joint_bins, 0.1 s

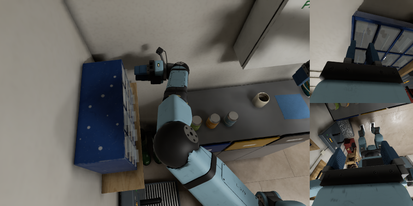R joints 115 5 -82 81 -66 103 -98, 504 82 172, 0 0 -100, 0 -100 0, 94. L joints -57 141 27 81 -137 100 31, 692 627 36, 8 100 0, 0 0 -100, 29. Torso joints 529. Camera 243 584 641, 45 -2 -89, -11 -99 -4

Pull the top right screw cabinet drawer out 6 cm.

128 128 128 128 128 128 128 255 128 127 127 126 128 126 128 80 128
